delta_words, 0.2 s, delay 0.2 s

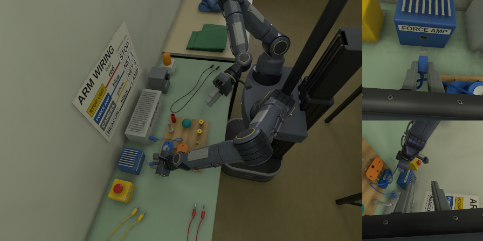R 62 671 498, -67 34 -66, -25 -94 -23, 30. L -212 928 321, -71 68 18, 24 -1 97, 15. Base. Camera 982, -7 85 52, 100 8 0

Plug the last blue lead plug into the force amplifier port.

R right 0 L left 25 down 14 away 6 tipnear 1 ccw 1 close 15
